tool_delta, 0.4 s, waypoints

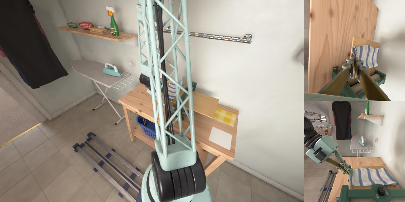R 105 585 720, 35 78 52, 43 -63 65, 2. Camera 749, 0 67 75, 100 0 0

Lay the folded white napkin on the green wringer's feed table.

R500500500499500500521
